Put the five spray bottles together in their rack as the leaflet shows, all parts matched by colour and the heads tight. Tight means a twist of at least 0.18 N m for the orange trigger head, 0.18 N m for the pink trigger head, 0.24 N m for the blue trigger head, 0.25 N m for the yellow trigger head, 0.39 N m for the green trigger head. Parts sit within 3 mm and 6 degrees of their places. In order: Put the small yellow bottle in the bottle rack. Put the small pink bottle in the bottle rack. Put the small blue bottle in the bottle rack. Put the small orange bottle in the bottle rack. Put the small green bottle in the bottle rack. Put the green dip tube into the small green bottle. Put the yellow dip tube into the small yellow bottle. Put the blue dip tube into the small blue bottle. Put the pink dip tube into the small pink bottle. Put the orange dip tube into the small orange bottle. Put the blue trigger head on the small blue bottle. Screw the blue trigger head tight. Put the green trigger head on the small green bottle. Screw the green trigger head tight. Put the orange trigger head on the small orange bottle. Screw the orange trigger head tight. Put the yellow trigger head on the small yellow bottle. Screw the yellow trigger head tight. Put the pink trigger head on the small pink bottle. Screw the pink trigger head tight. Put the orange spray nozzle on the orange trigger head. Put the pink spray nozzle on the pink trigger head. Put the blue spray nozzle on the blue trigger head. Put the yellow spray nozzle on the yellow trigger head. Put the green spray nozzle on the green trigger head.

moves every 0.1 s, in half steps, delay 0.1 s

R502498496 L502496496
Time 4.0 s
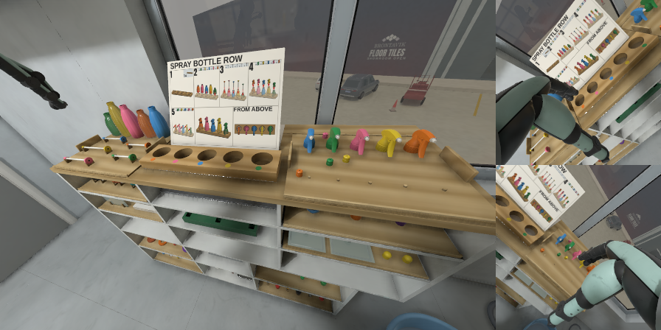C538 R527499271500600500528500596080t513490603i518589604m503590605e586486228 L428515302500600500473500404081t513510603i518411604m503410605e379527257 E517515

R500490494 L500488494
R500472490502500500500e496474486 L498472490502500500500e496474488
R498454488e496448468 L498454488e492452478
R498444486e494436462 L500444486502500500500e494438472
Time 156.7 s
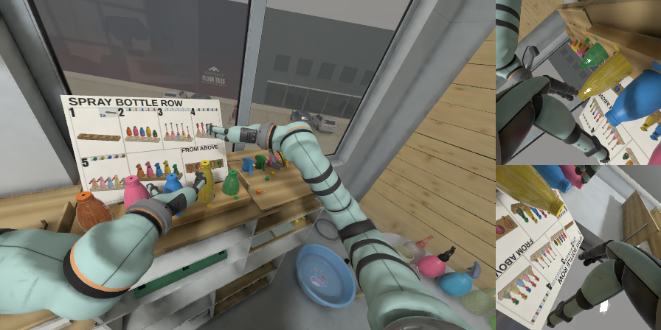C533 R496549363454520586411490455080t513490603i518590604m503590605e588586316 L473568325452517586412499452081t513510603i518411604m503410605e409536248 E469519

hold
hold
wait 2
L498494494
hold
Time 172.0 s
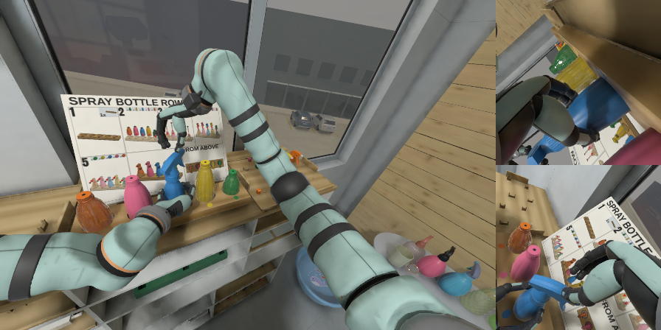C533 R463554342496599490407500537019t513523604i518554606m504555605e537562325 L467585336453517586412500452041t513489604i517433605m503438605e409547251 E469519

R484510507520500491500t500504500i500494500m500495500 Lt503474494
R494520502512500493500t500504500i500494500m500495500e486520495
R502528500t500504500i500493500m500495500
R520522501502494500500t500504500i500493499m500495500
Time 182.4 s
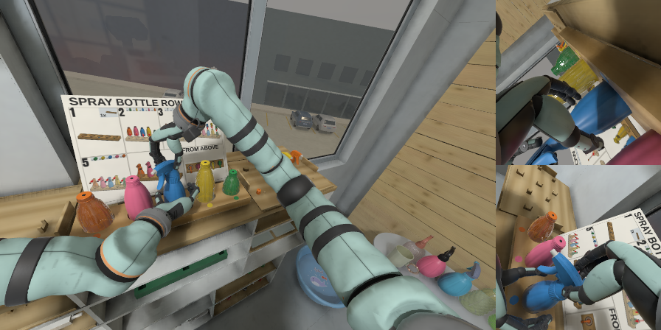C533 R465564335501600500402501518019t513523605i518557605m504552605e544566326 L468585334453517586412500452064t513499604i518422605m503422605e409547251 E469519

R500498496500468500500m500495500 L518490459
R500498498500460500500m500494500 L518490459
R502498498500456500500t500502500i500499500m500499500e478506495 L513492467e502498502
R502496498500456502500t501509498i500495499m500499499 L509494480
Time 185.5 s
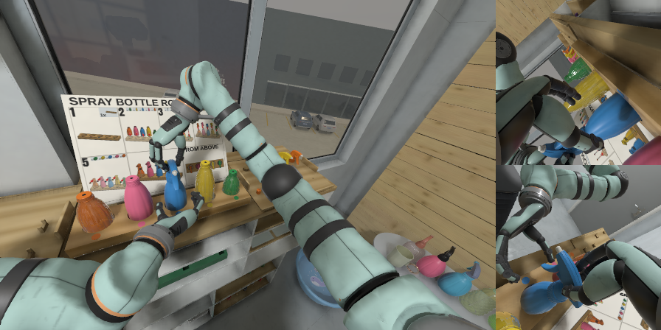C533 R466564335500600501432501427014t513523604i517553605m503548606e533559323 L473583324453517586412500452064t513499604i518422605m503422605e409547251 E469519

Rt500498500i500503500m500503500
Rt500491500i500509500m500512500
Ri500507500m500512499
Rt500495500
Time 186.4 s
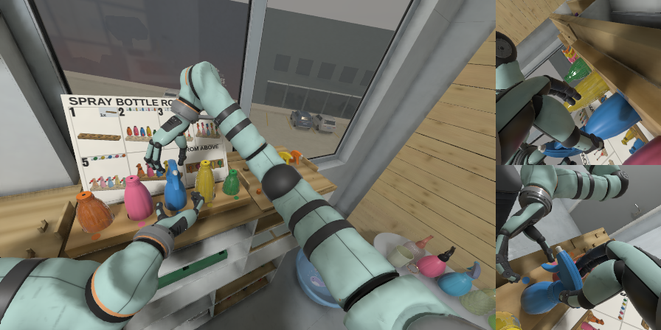C533 R466564335500600501432501427033t513516604i518562605m504562605e533559323 L473583324453517586412500452064t513499604i518422605m503422605e410548251 E469519

R504470498500502500500e490484498 L543500484498500498500
R506458500500508500500 L568500489496500496500
R510450506500520500500 L584502504494500496500e570512541
R519446513500536500500 L593502524494500498500e584506542
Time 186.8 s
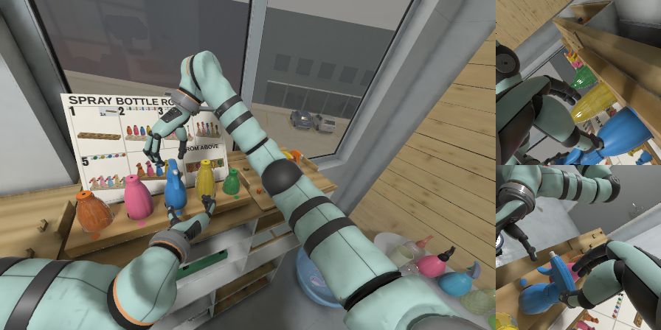C533 R467557335500600501429501430033t513516604i518562605m504562605e533553323 L485583322453520586412500452064t513499604i518422605m503422605e420550258 E469519

R527446519500550502500 L596504536494500498500e590506538
R529448523500558500500 L592504546494500496500e587506530
R531454527500562500500 L579502555496502496500e581502522
R533464529500562500500 L557502562496502496500e565498513
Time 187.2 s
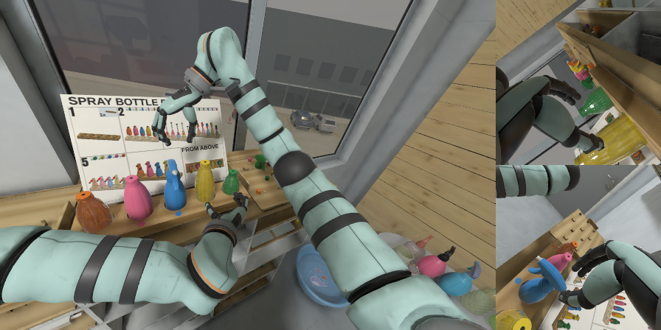C533 R472546341500600501407501463033t513516604i518562605m504562605e541549326 L504585333452525584413500451064t513499604i518422605m503422605e439552266 E469519

R537474532500562500500 L533500559496502496500
R542484534502564500500 L512496548498502498500
R544494536502562500500 L501496530
R544496538500562500500e538500502 L499496512
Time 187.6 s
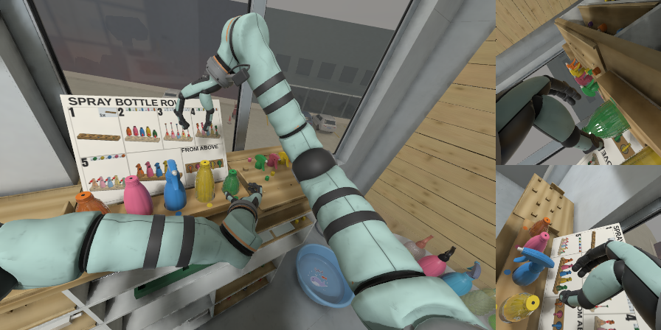C533 R480542349500600501401500512033t513516604i518562605m504562605e553548327 L510586345453528584413500451064t513499604i518422605m503422605e446551268 E469519

R544496540500562500500e534500500
R546496540500562500500e534496498
R546496540500562500500 L498496496
R546496540502564500500
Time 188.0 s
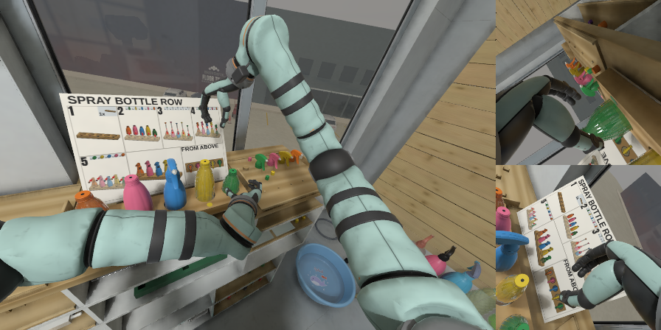C533 R490541360500600500418500557033t513516604i518562605m504562605e561546327 L510585346454528584412500452064t513499604i518422605m503422605e446551267 E469519

R548496540502562500500
R552496546500562500500
R558496553500562500500
R567496561500562498500
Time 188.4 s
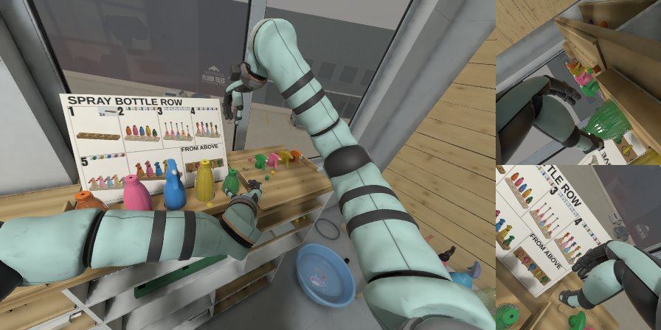C533 R501541371500600499454500589033t513516604i518562605m504562605e566542326 L510585346454528584412500452064t513499604i518422605m503422605e446551268 E469519

R573496565502562498500
R575496567502562498500
R571506565502562498500
R563520557502562498500
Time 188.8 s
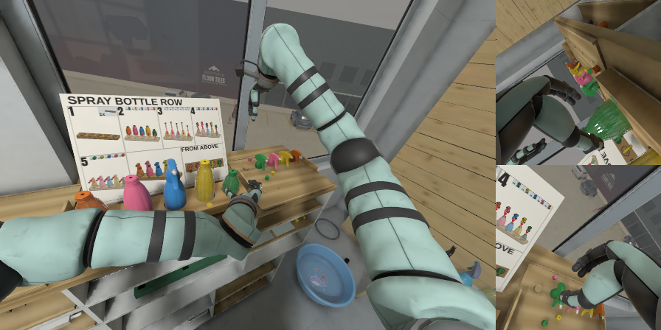C533 R517542388500600499501501600033t513516604i518562605m504562605e565538325 L510585346454528584412500452064t513499604i518422605m503422605e446551268 E469519

R552542546502562498500
R537568532502562498500
R527588523502564498500
R523596517502564498500
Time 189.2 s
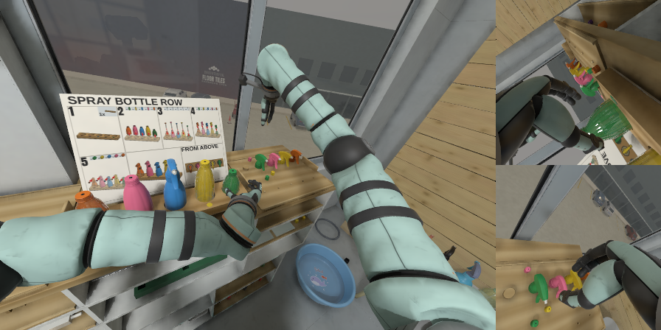C533 R527554398500600499548501588033t513516604i518562605m504562605e561542326 L510585346454528584412500452064t513499604i518422605m503422605e446551268 E469519

R519598515500560500500
R517592513500556500500
R514576507502548498500
R510552504502534498500
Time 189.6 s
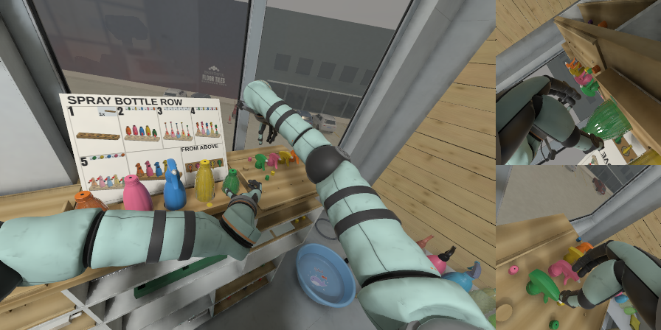C533 R532575403500600499581501558033t513516604i518562605m504562605e551548327 L510585346454528584412500452064t513499604i518422605m503422605e446551267 E469519

R504530500500520500500
hold
hold
R502496492
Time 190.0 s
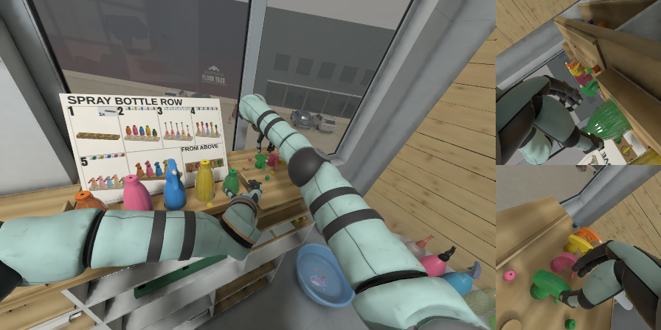C533 R533581405500600499588500547033t513516604i518562605m504562605e546549326 L510585346454528584412500452064t513499604i518422605m503422605e446551267 E469519

hold
hold
R500496490
R497496488
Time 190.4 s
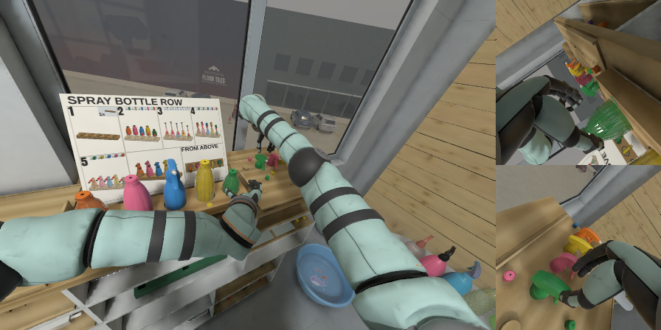C533 R533581405500600499588500547033t513516604i518562605m504562605e546549326 L510585346454528584412500452064t513499604i518422605m503422605e446551267 E469519

R497496486
hold
hold
R502496492
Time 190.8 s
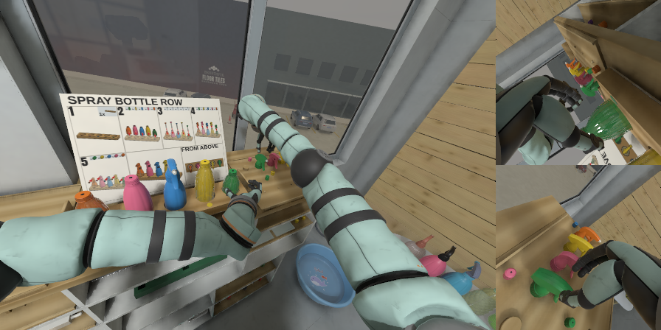C533 R533581404500600499588500547033t513516604i518562605m504562605e547550327 L510585346454528584412500452064t513499604i518422605m503422605e446551267 E469519

hold
R502502492 L496500504
R500512492 L491504516
R500526492 L483508529
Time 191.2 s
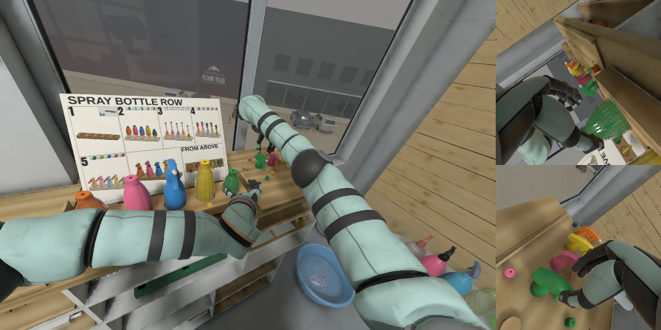C533 R533583404500600499588500547033t513516604i518562605m504562605e548551327 L509586348454528584412500452064t513499604i518422605m503422605e446552268 E469519

R500536492502500500500 L478510537498500500500
R500534492t500503500i500499500m500499500 L480508537t500498500i500502500m500501500e506502500
R500524492t500508499i500496499m500497499 L485504527t500492500i500505500m500503500e508502500
R500512492t500505500i500496500m500495500 L491502512t500495500i500505500m500505500e504504500
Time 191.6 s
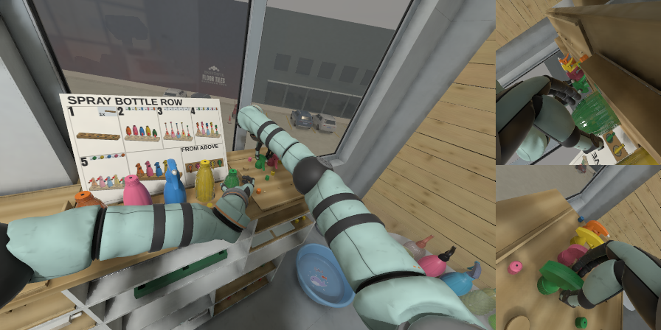C533 R532591404500600500588500547029t513519604i518561605m504561605e551555327 L505589356453529584412499452060t513497605i517424605m503423605e447553267 E469519

Rt500504500i500496500m500495500 L494498502t500495500i500505500m500505500
Rt500503500m500495500 L498496498t500496500i500505500m500505500
Rt500503500i500496500m500495500 Lt500496500i500505500m500505500
Rt500503500m500495500 Lt501500500i500505500m500505500
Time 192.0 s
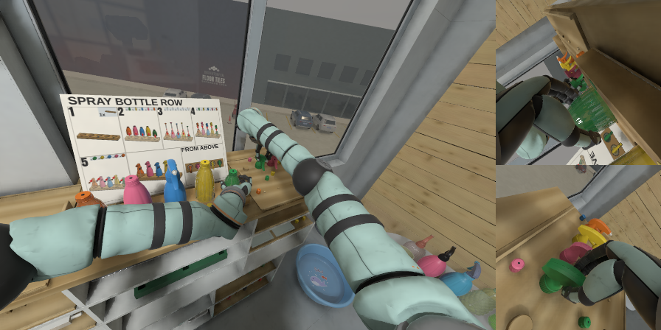C533 R532592404500600500588500547019t513524604i517556605m504555605e551556327 L504589356454529584412500452050t512492604i517430605m503429605e447553268 E469519

Rt500503500i500496500m500495500 Lt500501500i501500500m500505500
R500496492t500503500i500496500m500495500 Li500499500m500505500
Rt499499500i500496500m500500499 Lm500505500
Rt500503499i500499500m500499499 Lm500505500
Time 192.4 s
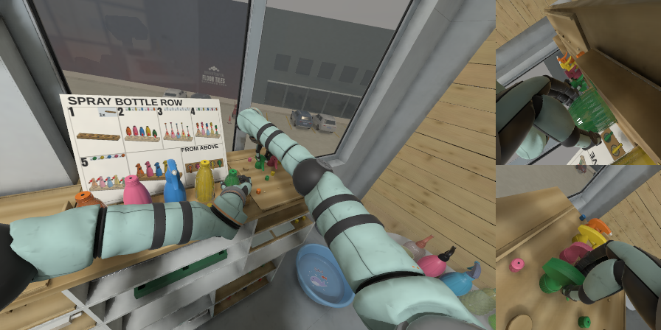C533 R532592403500600500588500547015t513524605i518553605m504551606e551556327 L504589356454529584412500452049t512494604i518430605m503435605e447553268 E469519

Rt501510497i500496498m500497498 Lm500505500
Rt501517495i500493497m500495498 Lt501493500i500504500m500501500
Rt501516495i500492497m500494498 Lt501486499i500508499m500502499
Lt501481498i500511499m500503498
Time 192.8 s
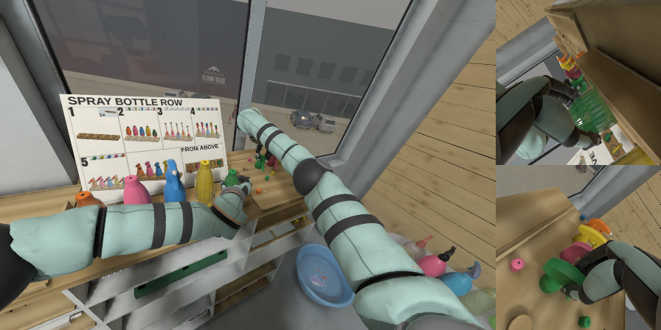C533 R532592403500600500588500547013t513527604i518553605m503551605e551556327 L504589356454529584412499452045t512492604i518431605m503437605e447553268 E469519

Ri499491497 Lt501483498m500505498
R500490494 Lt502482498i500512499m500507499
R500480494
R502464492
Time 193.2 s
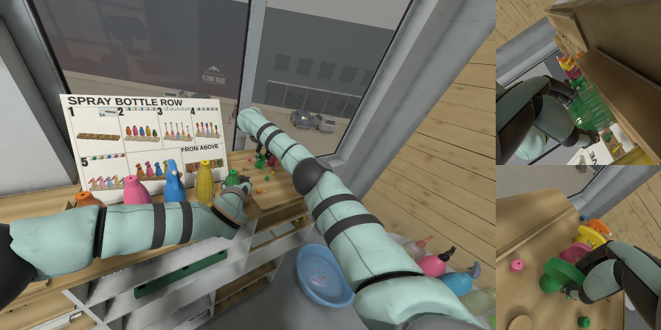C533 R532590404500600500588500547013t513526604i517552605m503551605e550555327 L504589356454529584412499452043t512491604i518432605m503438605e447553268 E469519

R504446490
R501434484500498498500
R501426478500492498500
R497436474500478500500
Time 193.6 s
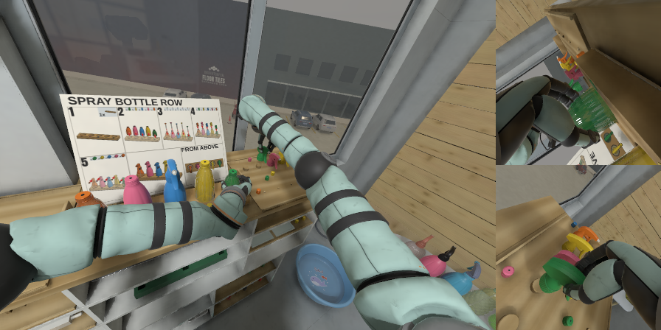C533 R533577402501600500587499550013t513526604i517552605m503551605e552550327 L504589356454529584412500452043t512491604i518432605m503438605e447553268 E469519

R489454470500460502500
R482472467500448500500
R478482465500440500500
R474486465498436500500
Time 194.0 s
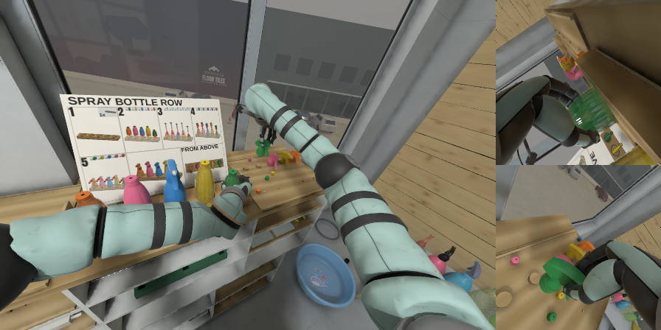C533 R529571395500600501562499578013t513527604i517552605m503551605e567551327 L504589357454529584412499452043t512491604i518432605m503438605e447553268 E469519

R474486467498436500500
R474486467498436502500
R474488467498434502500
R474488467498434500500
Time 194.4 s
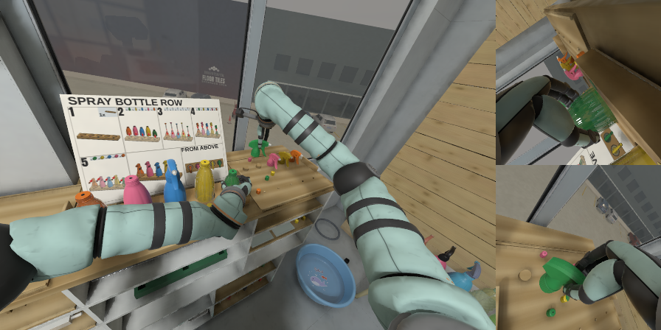C533 R524568388500600501517499599013t513527604i517552605m503551605e577554325 L504589357454529584412499452043t512491604i518432605m503438605e447553268 E469519

R472486467500434500500
R473486469500434502500
R475488469498436502500
R475488469498436502500
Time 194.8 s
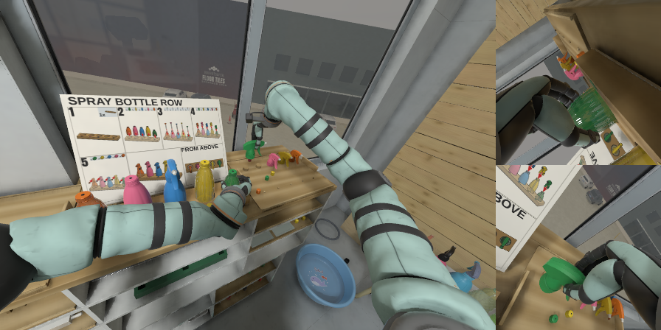C533 R519566382500600501468499595013t513527604i517552605m503551605e582556324 L504589357454529584412499452043t512491604i518432605m503438605e447553268 E469519

R475488469498434500500
R472488467498434500500
R472486467500434502500
R473486469500434502500
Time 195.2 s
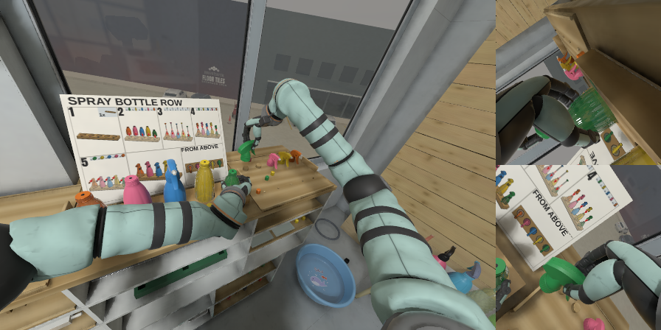C533 R513564375500600501426500567013t513527604i517552605m503551605e582559324 L504589357454529584412499452043t512491604i518432605m503438605e447553268 E469519

R475488469498436500500
R475488469498436500500
R473486469500436502500
R472488467500436500500
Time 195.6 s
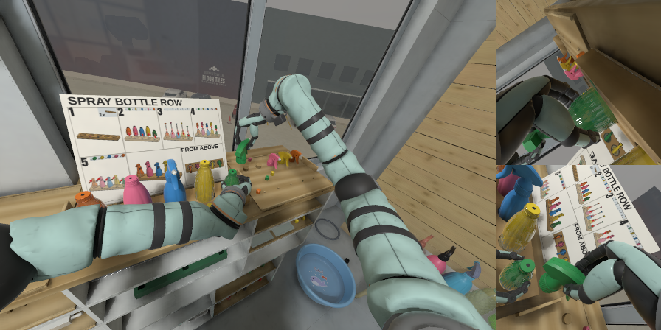C533 R508562368499600500403499524013t513527604i517552605m503551605e576559325 L504589357454529584412499452043t512491604i518432605m503438605e447553268 E469519

R474486467500436500500
R477490471498440500500 Lt503482498i499511499m501506498
R479496475498448500500
R483502479500462500500e464502506
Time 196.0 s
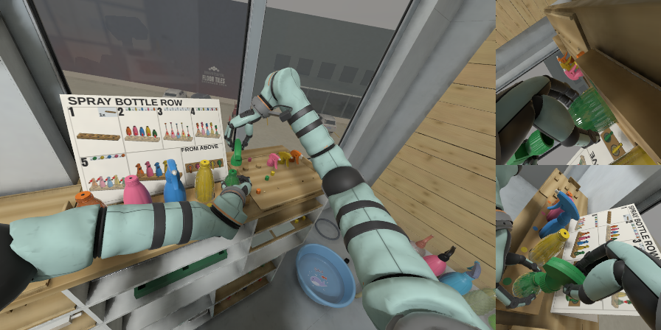C533 R503560362500600500402499478013t513527604i517552605m503551605e568557327 L504589357454529584412499452044t512491605i518432605m504438605e447553268 E469519

R491506486500478500500
R496506492500490500500
hold
Rt500514495m501493497
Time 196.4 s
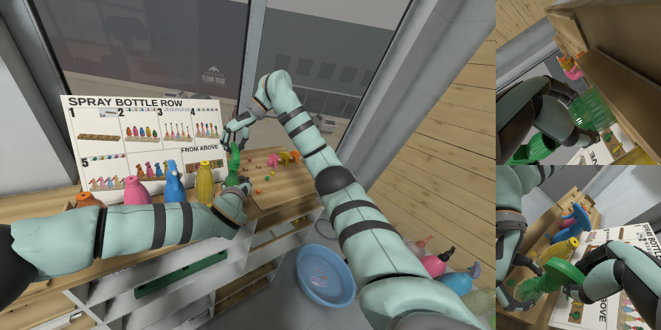C533 R502562360499600500405499468013t513527604i517552605m503551605e566558327 L504590357454529584412499452044t512491605i517432605m504438605e447553268 E469519

hold
hold
hold
R500498498
R500498500
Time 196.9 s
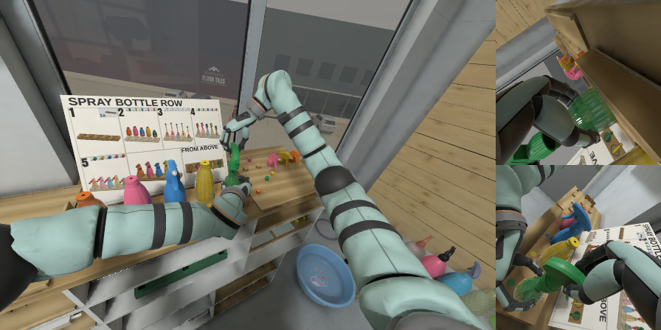C533 R502562360500600500405499468012t513527604i517552605m504551605e566558327 L504590357454529584412499452044t512491605i517432605m504438605e447553268 E469519

R500496500
hold
hold
R500502496
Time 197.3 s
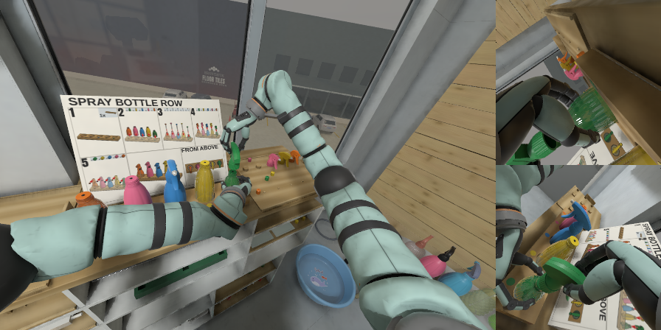C533 R502562361500600500405499468012t513527604i517552605m504551605e565558327 L504590357454529584412499452044t512491605i517432605m504438605e447553268 E469519

R498508494
R498512494502500500500
R498516492
R500518492502500500500
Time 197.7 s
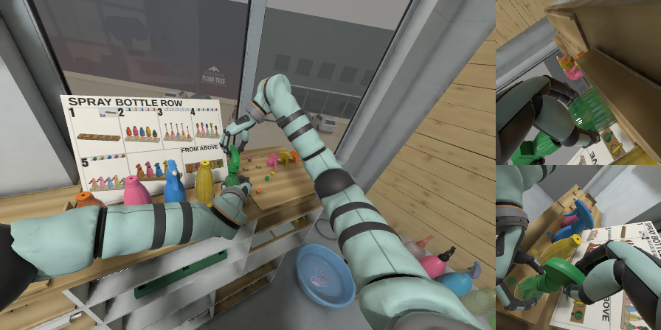C533 R502566360500600501405500468012t513527604i517552605m504551605e566561327 L504590357454529584412499452044t512491605i517432605m504438605e447553268 E469519

R500516494
R500512496
R500506498500504500500
R502502498500526500500
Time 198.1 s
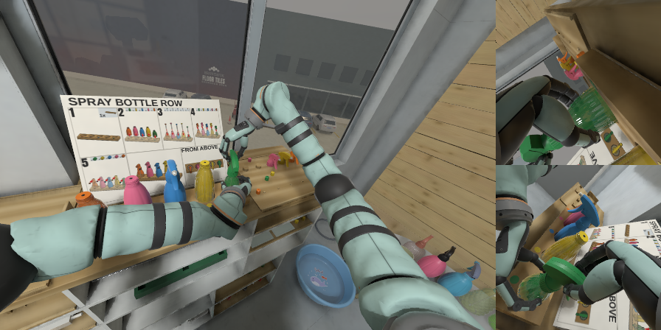C533 R502569360499600501405500469012t513526604i517552605m504551605e568564327 L504590357454529584412499452043t512491605i517432605m504438605e447553268 E469519

R504502498500550498500
R506500500500558498500e532518491
R508500500500560500500i500493498
R508502498500562500500
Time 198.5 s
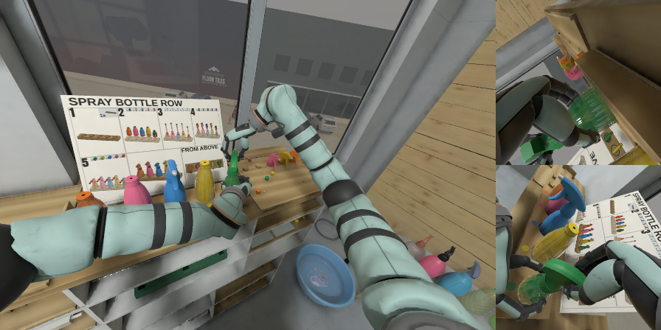C533 R503569360500600501400500510012t512526604i517552604m504551605e575566325 L504590357454529584412499452044t512491605i517432605m504437605e447553268 E469519

R506502498500558500500
R504500498500534500500
R502500498500512500500
hold
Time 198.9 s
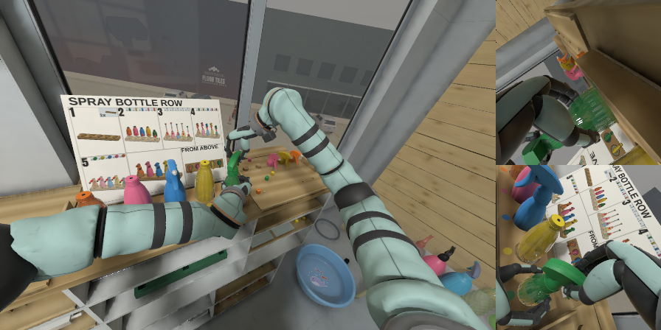C533 R504569360500600501407500536013t512526604i517552605m504551605e580565324 L504590357454529584412499452043t512491605i517432605m504437605e447553268 E469519

Rt502515496
R500496498
hold
R500498498 Lt504482497m500507498
hold
R500496498
hold
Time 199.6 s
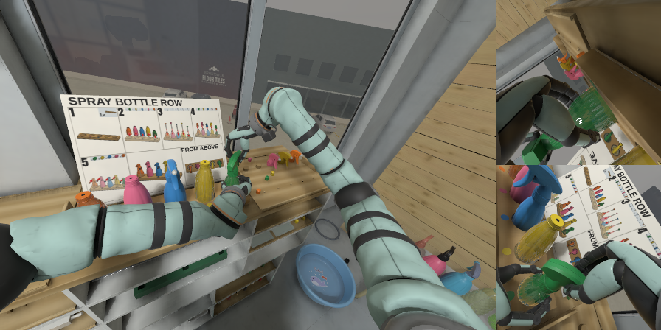C533 R504569360501600501407500536013t512526604i517552605m504551605e580564324 L504589357454529584412499452043t513491604i517432605m503438605e447553268 E469519

hold
Rt503515495
Rt503514495i500493498
Rt501507498i500497499m500497499 Lt504476496i499516497m500509497
Rt499500500i499500500m500501500 Lt504474495i499517497
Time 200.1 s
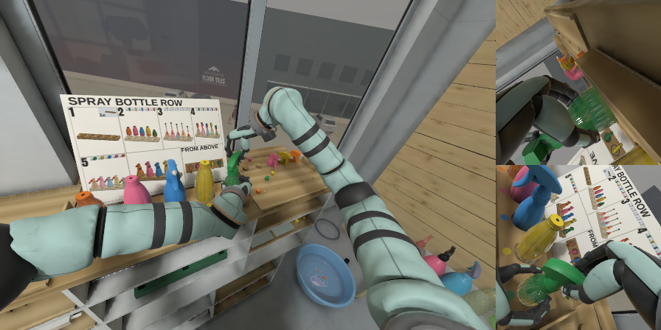C533 R504569360501600501407500536013t513526604i518552605m504551605e580564324 L504589357454529584412499452043t513491604i517432605m503438605e447553268 E469519

Rt499499500i500501500
Rt499498500i500502500m500502500
Rt500498500i500502500m500502500
Rt500497500i500503500m500503500
Rt500493500i500507500m500508500
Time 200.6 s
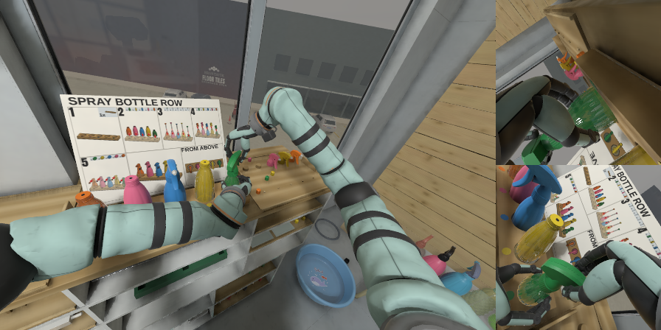C533 R504569360501600501407500537019t513523604i517555605m504554605e580564324 L504589357454529584412499452043t512490604i517432605m503438605e447553268 E469519

hold
Ri500505500
Rm499503500
hold
hold
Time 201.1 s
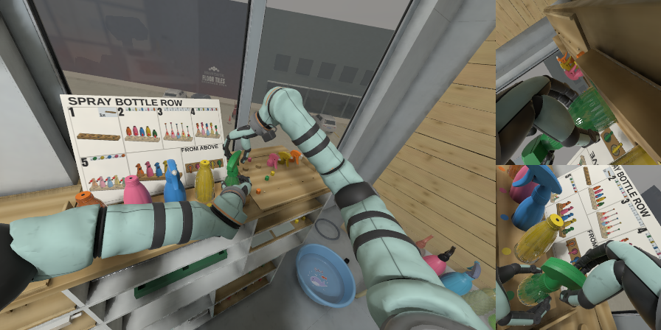C533 R504569360501600501407500537033t512517604i518562605m503562605e580564324 L504589357454529584412499452043t512490604i517432605m503438605e447553268 E469519

R500488496
R500472496t500501500m500499500
R496462500t500506500i500496500m500495500
R492462504
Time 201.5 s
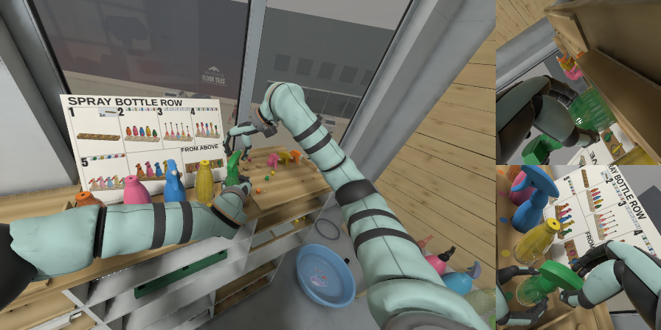C533 R504564360501600501407500537030t512518604i518561605m503561605e579561325 L504589357453529584412499452043t512490604i517432605m503438605e447553268 E469519

R484470511t500505500i500496500m500495500
R477484517498500500500t500504500i500496500m500495500
R479498517t500504500i500496500m500495500
R483508513t500504500i500496500m500495500
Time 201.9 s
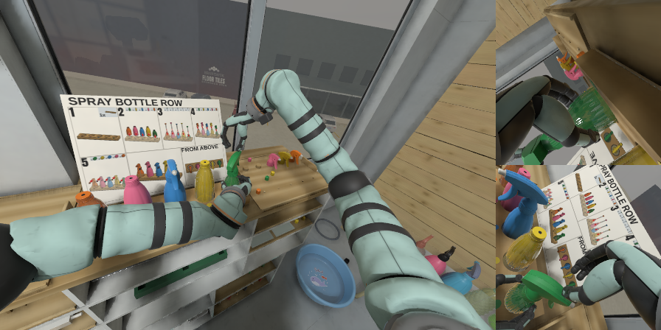C533 R500560363501600500407501536020t513524604i518556605m503555605e574558326 L504589357454529584412499452043t512490604i517432605m503438605e447553268 E469519

R490518506t500504500i500496500m500495500
R498526500t500504500i500496500m500495500
R514524499500496502500t500504500i500496500m500495500
R536512502500488502500t500504500i500496500m500495500
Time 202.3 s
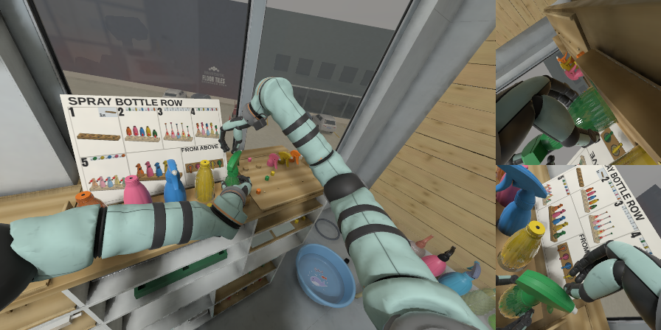C533 R500566365500600500406500535007t513530604i518551605m503548605e573562326 L504589357454529584412499452043t512490604i517432605m503438605e447553268 E469519

R552504494500484500500t500503500i500496500m500494500
R553500476500482500500t500503500i500496500m500495499
R542498456500480500500t500503500i500495500e537512486
R525498443500478498500t500503500i500495500m500498500
